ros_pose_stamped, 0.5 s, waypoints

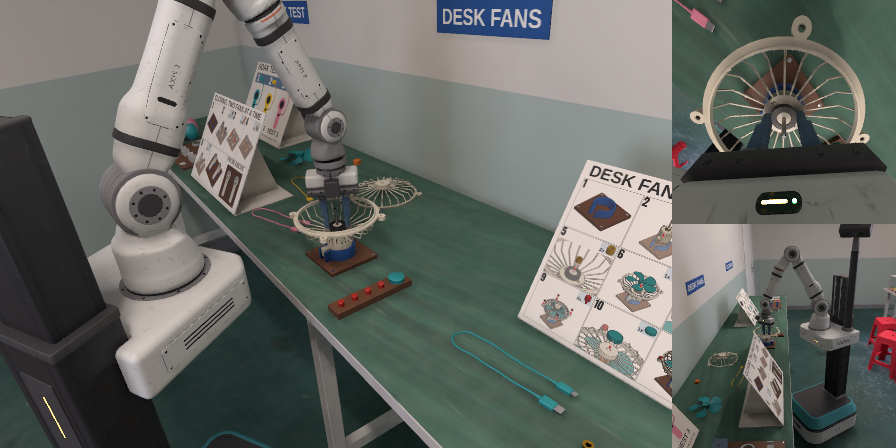R 403 -173 96, 0 0 -100, 46 -89 0, 35. Base. Camera -437 -687 603, 75 46 -46, 47 -87 -11
pose: {position: {x: 0.4030, y: -0.1732, z: 0.0962}, orientation: {x: -0.972, y: -0.236, z: -0.001, w: 0.002}}
gripper: {position: 0.0355}
base: {forward: 0.0000, left: 0.0000, turn_left: 0.000}

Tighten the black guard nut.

pose: {position: {x: 0.4024, y: -0.1733, z: 0.0958}, orientation: {x: -0.996, y: -0.094, z: -0.002, w: 0.002}}
gripper: {position: 0.0298}
base: {forward: 0.0001, left: 0.0000, turn_left: 0.000}
